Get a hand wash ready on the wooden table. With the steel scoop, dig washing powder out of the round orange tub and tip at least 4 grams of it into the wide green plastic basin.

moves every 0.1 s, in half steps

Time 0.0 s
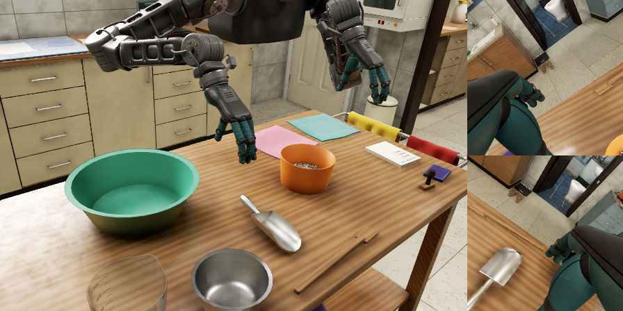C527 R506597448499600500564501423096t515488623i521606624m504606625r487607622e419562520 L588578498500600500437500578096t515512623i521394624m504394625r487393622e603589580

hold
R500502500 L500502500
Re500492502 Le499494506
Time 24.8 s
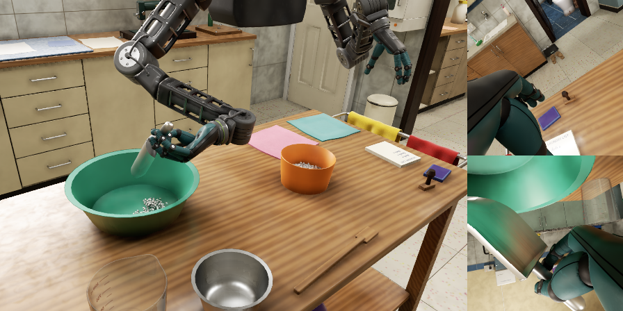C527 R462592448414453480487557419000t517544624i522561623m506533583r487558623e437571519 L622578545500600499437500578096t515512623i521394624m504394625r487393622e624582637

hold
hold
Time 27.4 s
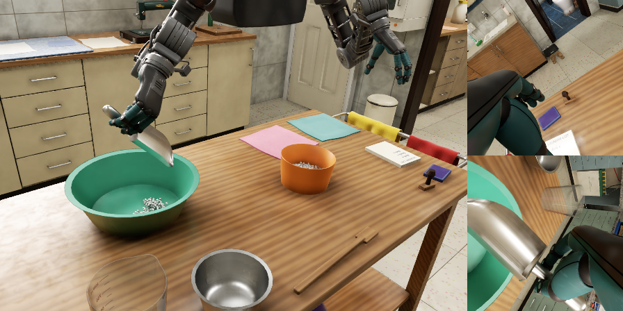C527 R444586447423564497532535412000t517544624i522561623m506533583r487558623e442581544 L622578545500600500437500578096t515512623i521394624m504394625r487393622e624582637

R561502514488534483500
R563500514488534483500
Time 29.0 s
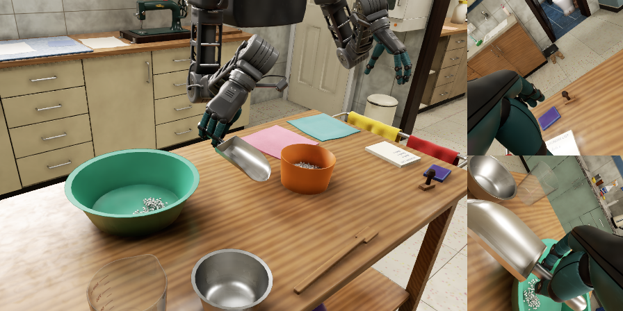C527 R497602461475595517449502414000t517543624i522561623m506533583r487558623e483594545 L622578545500600499437500578096t515512623i521394624m504394625r487393622e624582637

R561596512489526485500e511500535
R559596512489526487500e494500520
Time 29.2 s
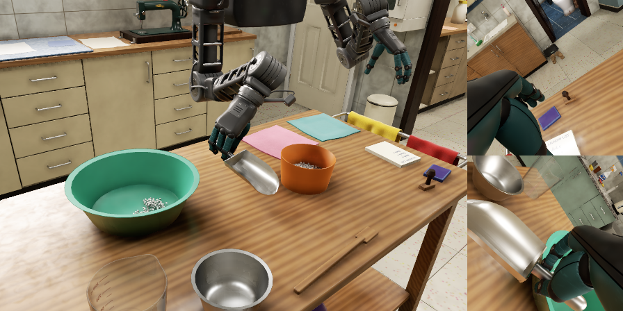C527 R504612462481597516441502419000t517543624i522561623m506533583r487558623e485594548 L622578545500600499437500578096t515512623i521394624m504394625r487393622e624582637

R557596512487526487500e497500514
R559594512487526485500e505500513
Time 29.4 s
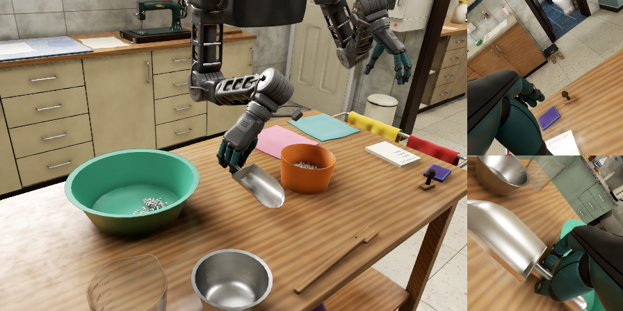C527 R508620463485598514436501423000t517543624i522561623m506533583r487558623e484594550 L622578545500600500437500578096t515512623i521394624m504394625r487393622e624582637

R553592511489524485500e502500502
R543588508491520489500e493500493
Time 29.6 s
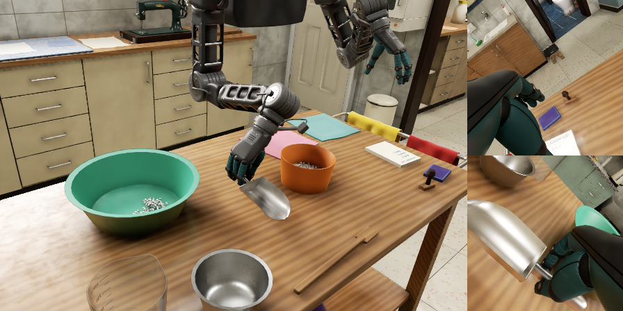C527 R516632464492599510428502430000t517543624i522561623m506533583r487558623e485594551 L622578545500600500437500578096t515512623i521394624m504394625r487393622e624582637

R528576505495514493500e480500482
R516564502496506496500e470498475
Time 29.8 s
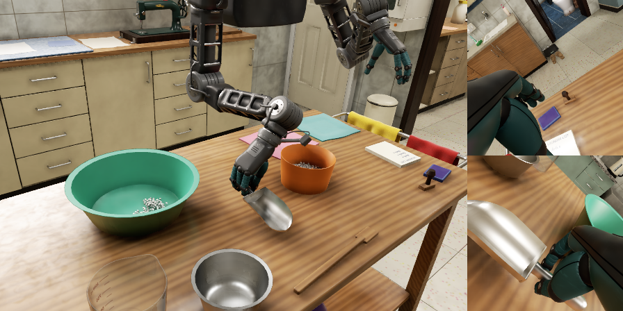C527 R518640465494599509425502433000t517543624i522561623m506533583r487558623e483594549 L622578545500600499437500578096t515512623i521394624m504394625r487393622e624582637

R506552499498502496500e467498473
R500540500e470496475
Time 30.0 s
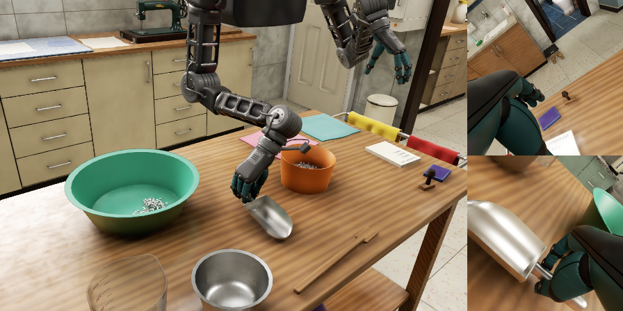C527 R519645465495600509425502434000t517543624i522561623m506533583r487558623e480594546 L622578545500600499437500578096t515512623i521394624m504394625r487393622e624582637

R500522500e481498484
hold
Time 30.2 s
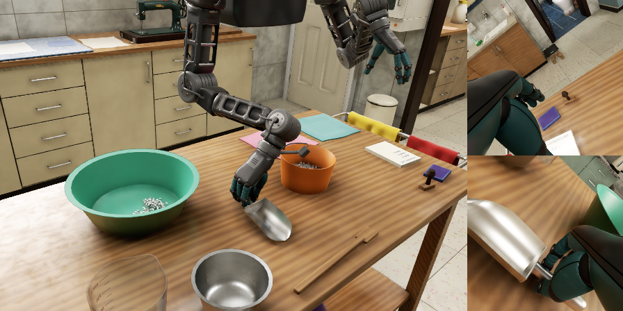C527 R519647465495600509425502434000t517543624i522561623m506533583r487558623e477594544 L622578545500600499437500578096t515512623i521394624m504394625r487393622e624582637

hold
hold
Rt499492500i500506499m499500502r500507500
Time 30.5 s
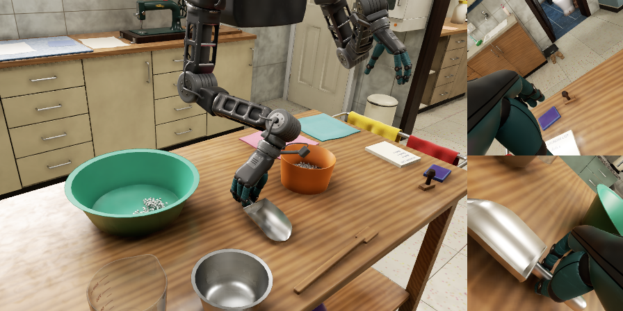C527 R519647465496600509425502434000t517543624i522561623m506533583r487558623e477594544 L622578545500600499437500578096t515512623i521394624m504394625r487393622e624582637

Rt501485501i499506499m499501503r501508500
Rt503478503i498506499m499501504r502507500
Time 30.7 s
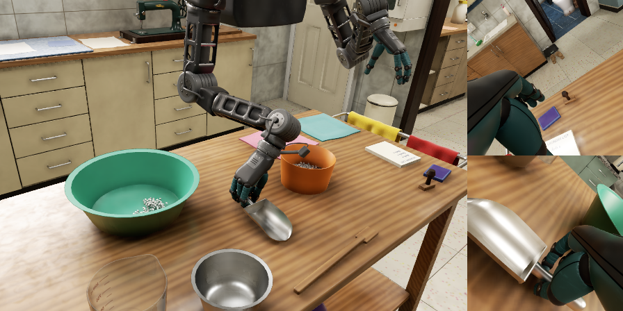C527 R519647465496600509425502434000t517538624i522565622m505533584r488563623e477594544 L622578545500600499437500578096t515512623i521394624m504394625r487393622e624582637

Rt500475502i499506499m500501503r501509500
Rt498477500i500507500m501501502r500510501
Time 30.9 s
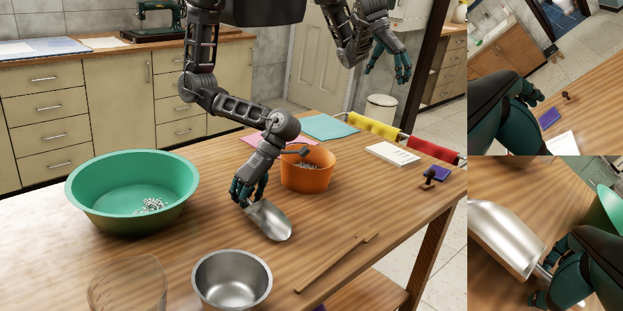C527 R519646465496600508425502434009t519526626i520567622m505533586r489566623e477594544 L622578545500600499437500578096t515512623i521394624m504394625r487393622e624582637

Rt497487499i501509500m501500499r499510501
Ri501510501m501500498r498510500
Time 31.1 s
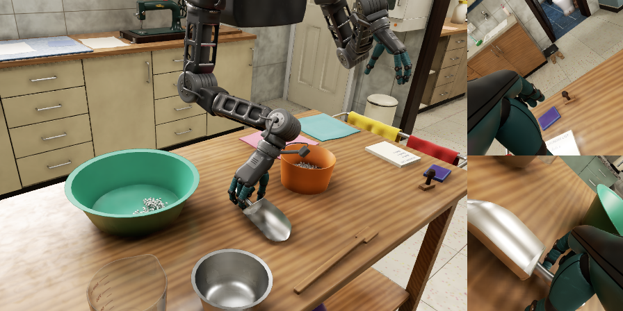C527 R519646465496600509425503434028t517510626i521573622m506534587r488574624e477594544 L622578545500600499437500578096t515512623i521394624m504394625r487393622e624582637

Rt499500500i501510500m501499496r499507500
Rt499500499i501507501m500500498r499505499
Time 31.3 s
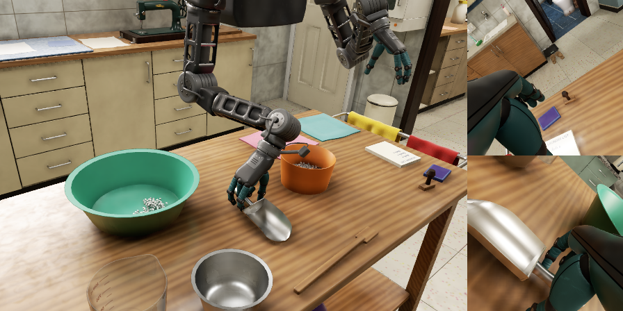C527 R519646465496600509425503434032t516510626i521580622m506533585r487580624e477594544 L622578545500600499437500578096t515512623i521394624m504394625r487393622e624582637

Rt499499499i500502502m499500500r500503499
Rt499498499i499498502m499500501r500502498
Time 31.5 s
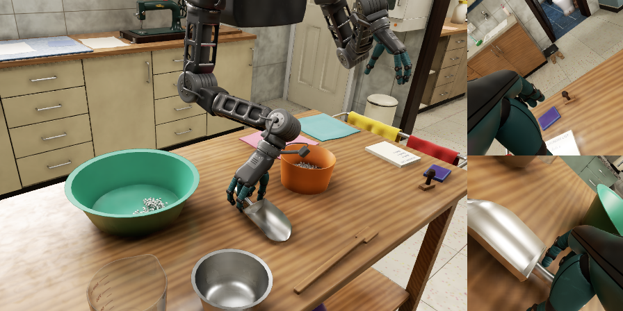C527 R519647465496600509425503434033t515510625i522583623m506533584r487582623e477594544 L622578545500600499437500578096t515512623i521394624m504394625r487393622e624582637

Rt500497500i499499502
Ri500501501
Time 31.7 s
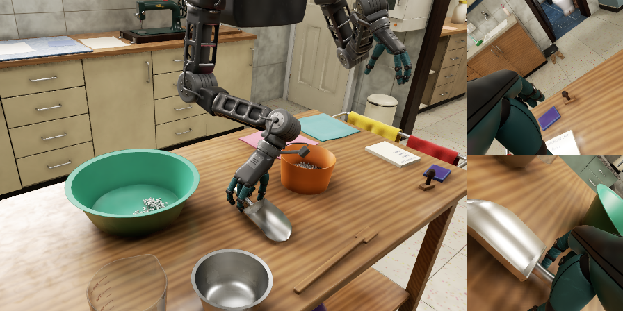C527 R519647465496600509425503434035t515507625i521582625m506533584r487583622e477594544 L622578545500600499437500578096t515512623i521394624m504394625r487393622e624582637

R500498500t500499500
R500494500e491498489
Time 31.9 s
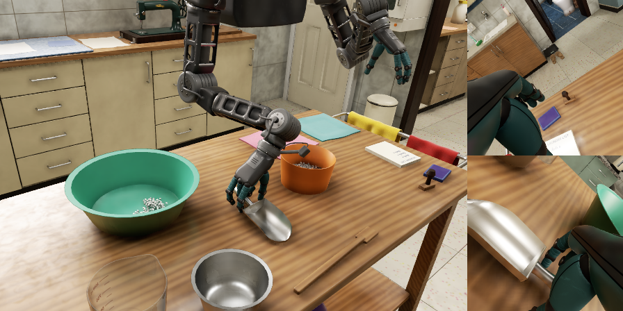C527 R519646465496600509425503434036t515507625i521583625m506533584r487583622e477594544 L622578545500600499437500578096t515512623i521394624m504394625r487393622e624582637

R500482500e480496480
R498464498e480496480
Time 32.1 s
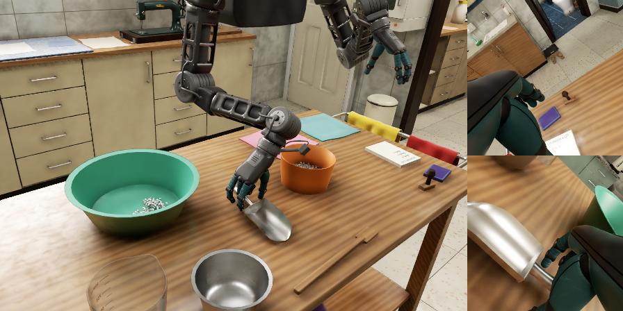C527 R519645465496600509425502434036t515507625i521583625m506533584r487583622e475593542 L622578545500600499437500578096t515512623i521394624m504394625r487393622e624582637

R500444498e489498485
R502432500e497498490
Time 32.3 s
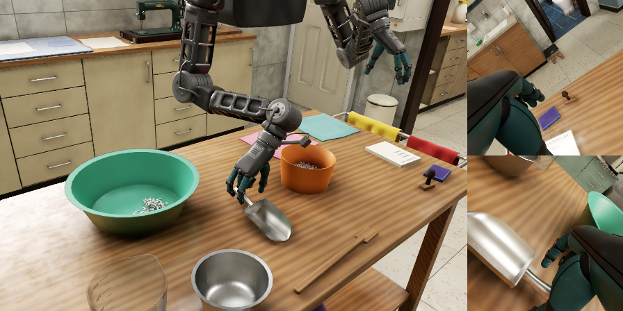C527 R519638465496600508425502434036t515507625i521583625m506533584r487583622e474593541 L622578545500600499437500578096t515512623i521394624m504394625r487393622e624582637

R502420502e499498488
R500412500
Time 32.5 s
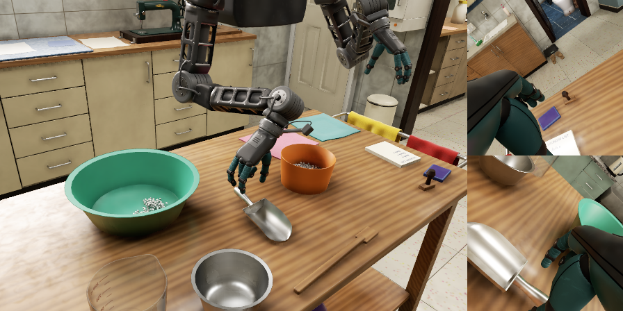C527 R519629465496600508425503434036t515507625i521583625m506533584r487583622e474593540 L622578545500600499437500578096t515512623i521394624m504394625r487393622e624582637

R498410500
R500410498e542506504
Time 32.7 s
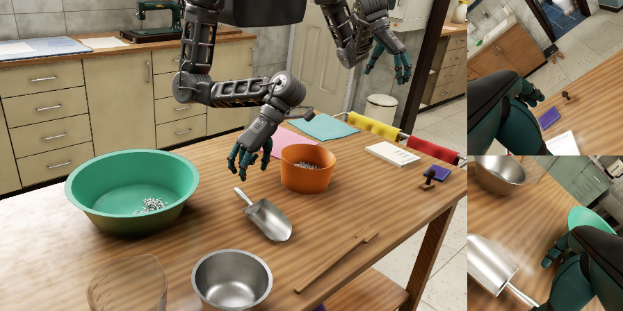C527 R519620465496600508425502434036t515507625i521583625m506533584r487583622e474593538 L622578545500600499437500578096t515512623i521394624m504394625r487393622e624582637

R500436500e552508521
R502472502e536504518
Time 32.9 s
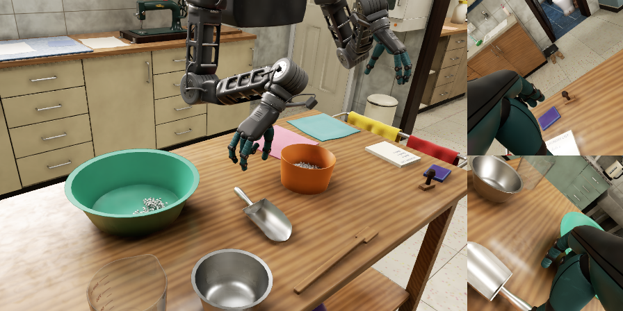C527 R519614465496600508425503434036t515507625i521583625m506533584r487583622e480594540 L622578545500600499437500578096t515512623i521394624m504394625r487393622e624582637

R498496502
R498500500500500502500
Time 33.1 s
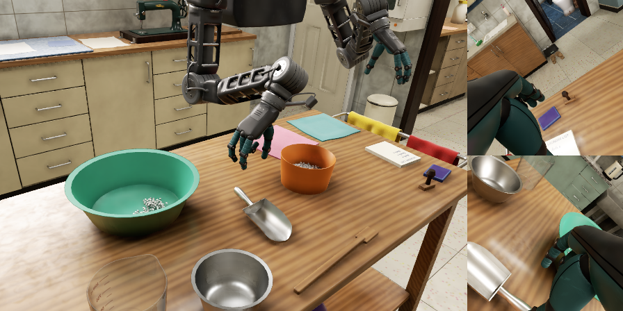C527 R519614465496600509425503434036t515507625i521583625m506533584r487583622e481594541 L622578545499600499437500578096t515512623i521394624m504394625r487393622e624582637

hold
R502502500
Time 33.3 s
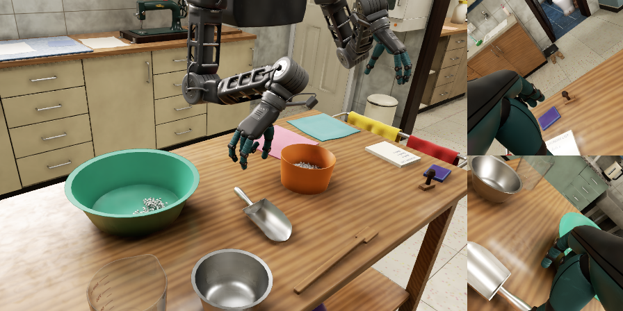C527 R519614465495600509425502434036t515507625i521583625m506533584r487583622e481594541 L622578545500600499437500578096t515512623i521394624m504394625r487393622e624582637

hold
hold
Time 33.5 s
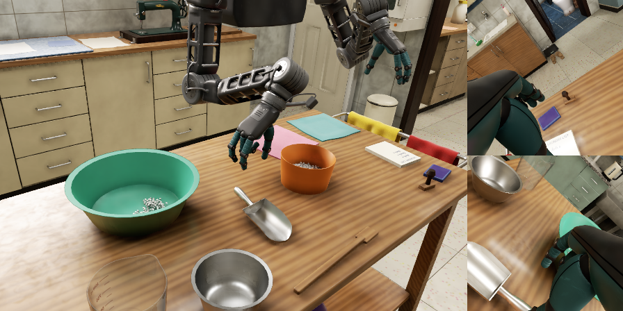C527 R519614465495600508425502434036t515507625i521583625m506533584r487583622e481594541 L622578545500600499437500578096t515512623i521394624m504394625r487393622e624582637

hold
hold
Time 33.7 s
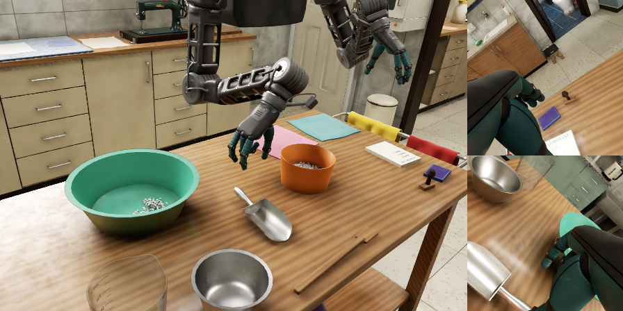C527 R519614465495600508425502434036t515507625i521583625m506533584r487583622e481594541 L622578545500600499437500578096t515512623i521394624m504394625r487393622e624582637

hold
hold
